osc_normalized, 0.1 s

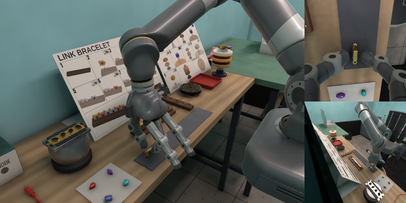R 412 188 40, -11 1 -99, -99 8 11, 20, tips 0 -23 176, 30 124 157, 0 20 178, -30 124 157. Camera 79 600 473, 54 -69 -48, -79 -61 0

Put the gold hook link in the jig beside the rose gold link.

[0.002, 0.001, -0.012, 0.000, 0.000, 0.000, 0.75, 0.000, 0.000, 0.000, 0.000, 0.000, 0.000, 0.000, 0.000, 0.000, 0.000, 0.000, 0.000]
